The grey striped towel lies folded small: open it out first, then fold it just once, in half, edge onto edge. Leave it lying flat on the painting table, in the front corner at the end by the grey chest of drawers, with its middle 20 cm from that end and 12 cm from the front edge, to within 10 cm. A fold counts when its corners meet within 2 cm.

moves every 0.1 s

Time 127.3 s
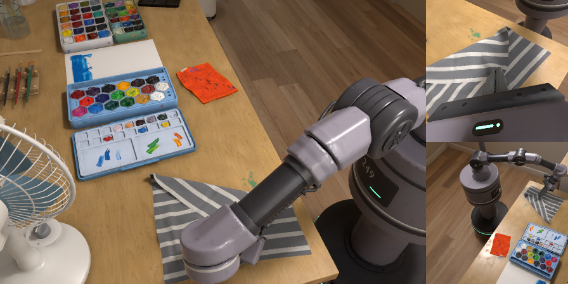C547 R519679349528580554589500454001e562600354

hold
hold
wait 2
R500496501
R501490502
R501486502
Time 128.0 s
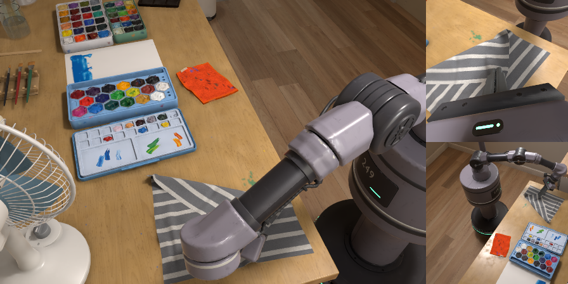C547 R519677349528580554589500454001e563597355

R500486502
R500492502
R501498501500500500500
hold
hold
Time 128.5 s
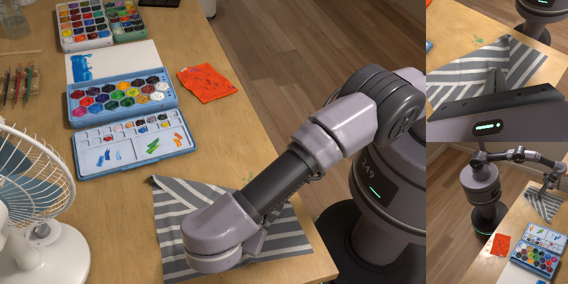C547 R519673350528580554589500454001e563594355

R497491507490495504500
R495482513479489509500
R499472518475489510500
R500467520475490509500
R502468526474489508500
